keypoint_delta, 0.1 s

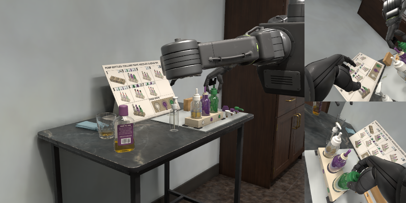R 286 252 1456, 3 100 0, -98 3 19, 25, tips 14 20 104, 20 58 105, 4 58 105, -8 34 51, -18 33 46. L 82 174 1279, -7 77 64, 8 64 -76, 25, tips 6 -21 104, 17 -79 105, 5 -37 53, -9 -36 47, -17 -35 42. Base. Camera 397, 0 20 98, 100 1 0

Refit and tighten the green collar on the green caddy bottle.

R502500501482502522511500484t498511498i500495500m501494499r500500498l501501499 L500500500500503496499498503t500500500i500500500m500500500r500501500l500500500 B500500500
